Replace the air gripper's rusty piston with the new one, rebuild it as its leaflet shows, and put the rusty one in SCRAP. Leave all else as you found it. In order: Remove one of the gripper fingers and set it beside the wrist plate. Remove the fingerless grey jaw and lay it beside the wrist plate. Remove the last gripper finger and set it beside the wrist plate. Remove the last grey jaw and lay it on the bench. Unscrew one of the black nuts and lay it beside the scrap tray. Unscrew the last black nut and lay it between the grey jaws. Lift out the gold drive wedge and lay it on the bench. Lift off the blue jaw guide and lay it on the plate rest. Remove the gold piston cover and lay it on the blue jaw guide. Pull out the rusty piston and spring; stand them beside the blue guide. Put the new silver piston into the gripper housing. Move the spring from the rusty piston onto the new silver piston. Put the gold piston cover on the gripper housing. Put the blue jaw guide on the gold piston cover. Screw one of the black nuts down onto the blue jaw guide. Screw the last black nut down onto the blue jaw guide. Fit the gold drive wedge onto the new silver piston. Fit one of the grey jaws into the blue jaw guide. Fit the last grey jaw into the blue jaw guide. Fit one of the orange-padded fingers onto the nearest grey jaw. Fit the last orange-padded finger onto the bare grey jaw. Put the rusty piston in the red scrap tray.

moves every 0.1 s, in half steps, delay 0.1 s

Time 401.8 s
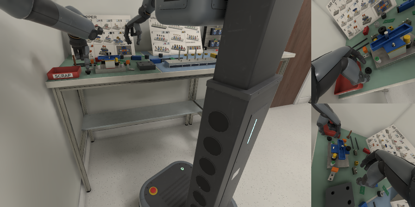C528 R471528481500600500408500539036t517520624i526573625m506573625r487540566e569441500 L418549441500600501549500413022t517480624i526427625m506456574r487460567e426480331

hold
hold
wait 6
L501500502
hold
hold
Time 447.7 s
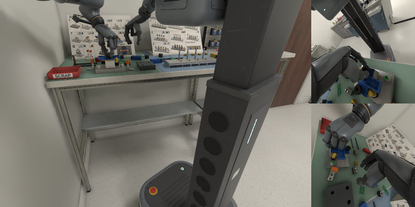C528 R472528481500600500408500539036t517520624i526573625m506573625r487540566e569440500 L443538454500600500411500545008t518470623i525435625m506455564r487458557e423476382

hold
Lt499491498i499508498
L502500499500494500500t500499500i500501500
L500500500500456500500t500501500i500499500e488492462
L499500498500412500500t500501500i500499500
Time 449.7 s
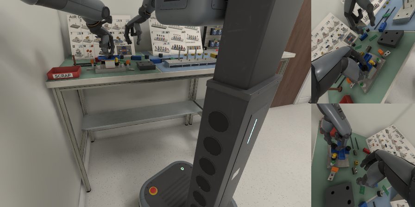C528 R472528481500600500408500539036t517520624i526573625m506573625r487540566e569440500 L443538453500600499471499404007t518469623i525434624m506456572r487459563e420473343

L495500504500586500500m500500497
L497500503499590498500m500500497r500500497
L500498504501600497500t498487496m500500497
L502498506501612497500t498486496m500500497r500500497
L502498506501616497500
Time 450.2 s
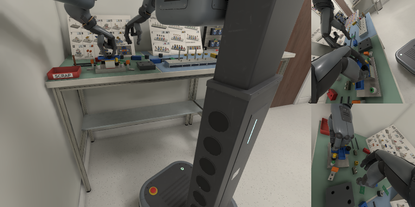C528 R471528480500600500408500539036t517520624i526573625m506573625r487540566e569440500 L442538453499600500408500461007t519469623i525435624m506456567r487459559e419474359

L503498507499616498500t497487496m500500497r500499498e513512609
L505498511500616500500e517494614
L506496515500598500500e519490594
R502502506 L509496516500556500500t497489497m500499499r500499499e514494555
R504502505 L510496513500520500500
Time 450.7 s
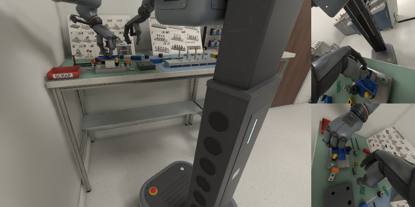C528 R471528480500600500408500539036t517520624i526573625m506573625r487540566e568440500 L442538452500600500410500544004t522467623i525437624m506456564r487458557e423475381

hold
hold
L509498511t497493498i500507498
Lt500499500i500501500
R502500504 Lt500501500i500499500
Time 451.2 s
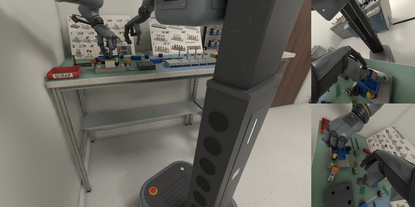C528 R471528480500600500408500539036t517520624i526573625m506573625r487540566e569440500 L442538453500600500411500545005t525467623i525436624m506455563r486458557e423475382

L508498510t498502500i500499500
Lt497502500i500499500
R500500500 L504498505t497502500i500498500
Lt496508500i501493500m500501503r500501503
Lt494510500i501492500m500500506r500502506
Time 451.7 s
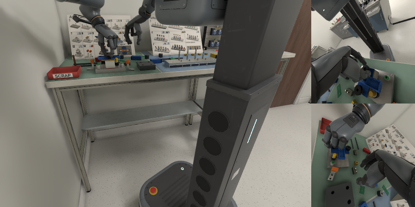C528 R472528481500600500408500540036t517520624i526573625m506573625r487540566e569440500 L443538454500600500411500546013t523473624i525431625m506455564r487458557e423475383

L501500497t494509500m500500506r500502507
Lt496504500i500499500m500500506r500501506
Lt498500500i500502500m500500505r500500504
Lm500501505
R500500500
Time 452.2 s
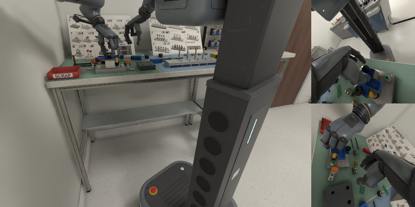C528 R471528481500600500408500539036t517520624i526573625m506573625r487540566e569440500 L443538454500600500411500546022t517480624i526427625m506456573r487460566e423475382

L501500502r500500501
hold
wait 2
L500494500
L500490500
hold
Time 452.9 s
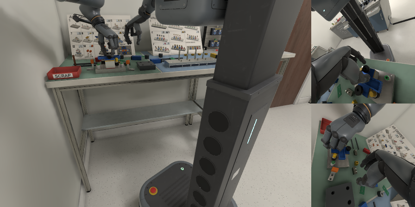C528 R471528481500600500408500539036t517520624i526573625m506573625r487540566e568440500 L443537454500600500411500546021t517480624i526428625m506457575r487460567e423474382

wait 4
L499500498
hold
hold
hold
Lt500501500i500498501m500500501
Lt500508501i501490502m500498511
Lt500519501i502480502m500485534
Lt500528499i503472498m500462545
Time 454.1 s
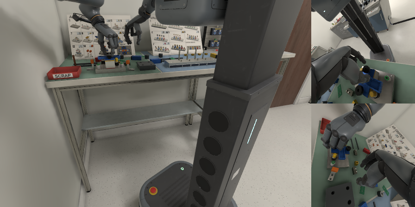C528 R471528481500600500408500539036t517520624i526573625m506573625r487540566e569440500 L443537454500600500411500546025t517482624i526424626m506457578r487460567e423474382

Lt500525497m500442536
Li501486497m500457517
Lm500473502
Lm500488499
hold
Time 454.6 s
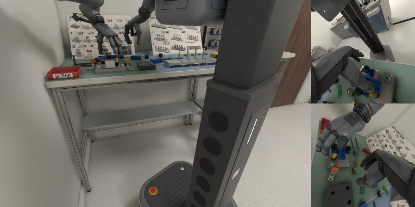C528 R471528481500600500408500539036t517520624i526573625m506573625r487540566e569440500 L443537454500600500411500546096t517512622i529394623m506400625r487460567e423474382

hold
hold
L500498500500498500500t500498501i500503501m500501500
L500496504500494500500t500487502i499510502m500506500
L501492508500486500500t500482502i499515501m500512500
L501492517500470500500i499513500m500512500
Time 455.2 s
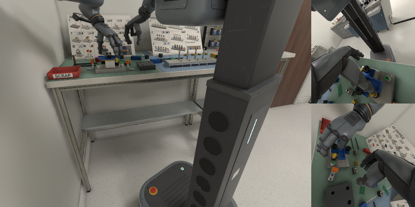C528 R471528481500600500408500539036t517520624i526573625m506573625r487540566e569440500 L443536454500600500410500543090t517505624i528401625m506397625r487460567e423474382

L502494525500454500500t500490500i499510500m500512500
L501494534500438500500t500490500i499511500m500512500
L502490540500426500500t500486500i499512500m500512500e492496475
L503490544500420500500t500487500i499511500m500512500e490490472
L503490544500420500500t500490500i499511500m500512500
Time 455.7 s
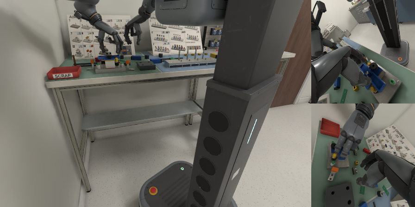C528 R471528481500600500408500539036t517520624i526573625m506573625r487540566e569440500 L444534463500600499400500492050t517485624i527420625m506416625r487460567e421474377

L503492544501420502500t500498500i500505500m500511500
L503494544501420502500t500498500i500505500m500505500
L503498544502420499500t500500499i500502500m500501500
L504500546502418499500t500495499i500504499m500501499r500500499
L504500546501420502500t500498500i500501500m500502500r500500501
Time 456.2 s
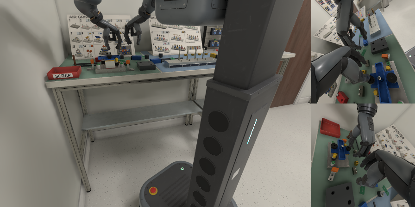C528 R471528481500600500408500539036t517520624i526573625m506573625r487540566e569440500 L444533474500600499427499432034t517479624i526429625m506427625r487460567e420472372

L505498548501422502500t500496499i500502499m500503499r500500499
L506500545503426501500t501491498i500504499m500505499r500500497
L505506539503432501500t500501500i500499500m500501500r500500501
L504530531501444502500m500499501r500500501
L504554524501458502500r500500502
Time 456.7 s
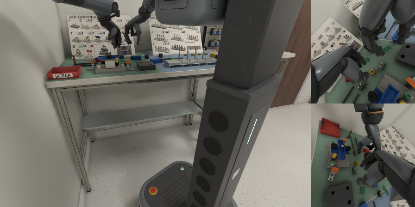C528 R471528481500600500408500539036t517520624i526573625m506573625r487540566e568440500 L446533486501600499493499400025t517473623i525432624m506431624r487460566e422477376

L502566514501476502500e518544516
L500566504501490502500e512530508
L500552500
L502532499
L502514499
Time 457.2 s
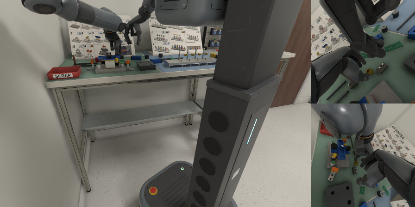C528 R471528481500600500408500539036t517520624i526573625m506573625r487540566e569440500 L446548489500600499509499400031t517477623i526430624m506430625r487460567e425485378

L499506498
hold
hold
L500498500
hold
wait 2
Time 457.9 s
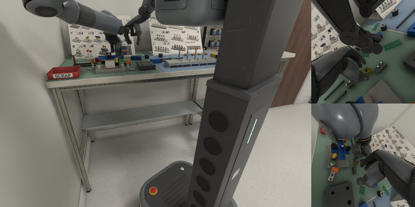C528 R471528481500600500408500539036t517520624i526573625m506573625r487540566e569440500 L446550489500600500509500400031t517477623i526430624m506430625r487460567e425486378

L500512500
L498524501
L500526500
L500520500
L500512500
hold
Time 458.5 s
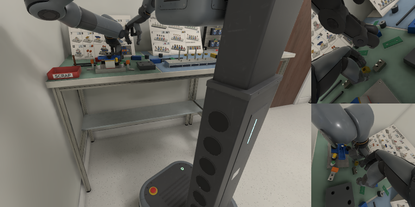C528 R471528481500600500408500539036t517520624i526573625m506573625r487540566e569440500 L446555489500600499509499400031t517477623i526430624m506430625r487460567e426488379

hold
Lt500497500i500502500m500503500
Lt500495500i500504500m500505500
Li500504500m500505500
Lt500496500i500504500m500505500
Lt500497500i500504500m500505500
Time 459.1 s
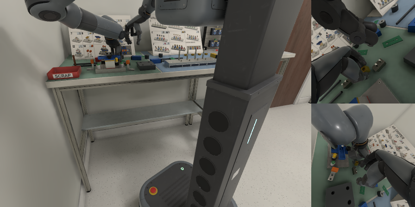C528 R471528481500600500408500539036t517520624i526573625m506573625r487540566e569440500 L446555489500600500509500400021t517472623i525434624m506435625r487460567e426488379

Lt500497500i500504500m500505500
Lt500497500i500504500m500506500
Lt500501500i500505500m500500499
Lt500499500i500501500m500502499
Lt500491498i500503499m500505498r500500499
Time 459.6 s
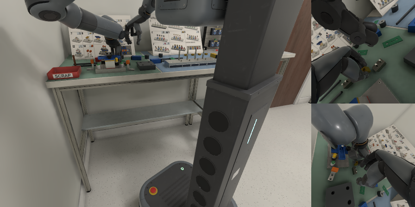C528 R471528481500600500408500539036t517520624i526573625m506573625r487540566e569440500 L446555489500600500509500400017t517472624i525439625m506439625r487460567e426488379

Lt501483495i500505498m500508497r500500497
hold
Li499507498m500508497r500500497
Lt501486496r500500497
L500488500r500500497
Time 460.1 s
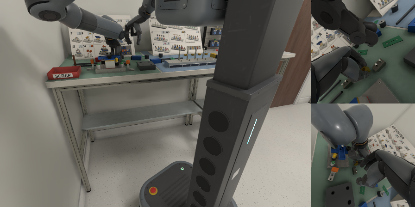C528 R471528481500600500408500539036t517520624i526573625m506573625r487540566e569440500 L446555489500600500509500400013t517469623i525438625m506440625r487460563e426488379

L501474497r500500497
L499450487501498502500
L497432473501494502500r500499497
R502498499 L496422458500492500500t501485495m500509496
L494424448499490498500t502483495i499508497m500510496r500499498
